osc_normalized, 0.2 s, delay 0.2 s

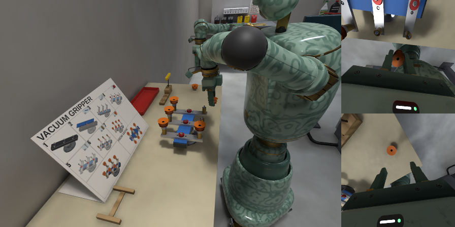R 360 -363 181, 0 0 -100, -57 -82 0, 64. L 347 91 167, -12 3 -99, -32 -95 1, 26. Base. Camera 466 777 566, 8 -83 -55, -100 -5 -7

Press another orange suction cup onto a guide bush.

[0.000, 0.000, 0.000, 0.000, 0.000, 0.000, -0.16, 0.118, 0.097, 0.021, -0.010, -0.005, -0.007, 0.69, 0.000, 0.000, 0.000]
